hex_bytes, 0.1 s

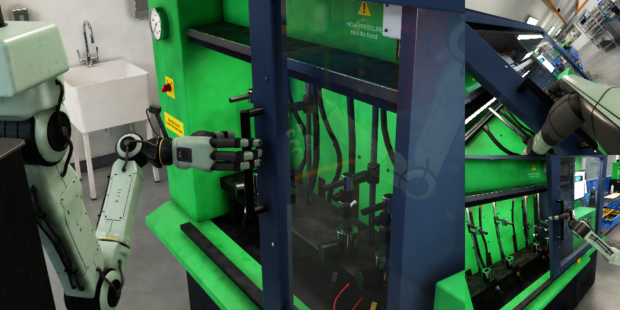R -7 483 1251, 89 8 44, 45 -10 -89, 115, tips 20 -13 147, 28 120 151, 5 126 149, -16 126 145. Camera 1826, -2 38 92, 100 6 0

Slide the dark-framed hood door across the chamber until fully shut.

81D6CB7EE85C8097F402A800800800800800800800800800800800800
